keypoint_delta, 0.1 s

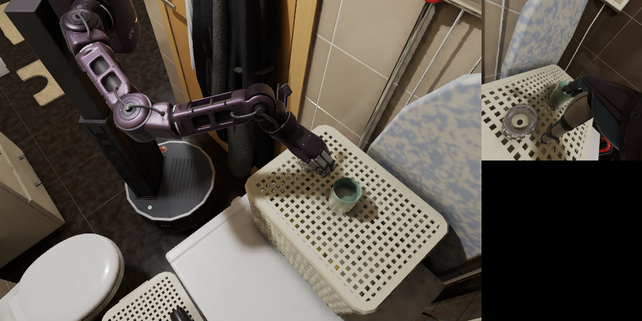R 140 653 396, 22 97 5, 80 -16 -58, 81, tips 13 -10 103, 17 86 105, 4 89 105, -10 90 102, -24 88 86. Camera 1011, -4 86 51, 100 4 0

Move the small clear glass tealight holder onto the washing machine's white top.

R516502536465499477480510498t500500500i500503498m500500500r500500500l500500500
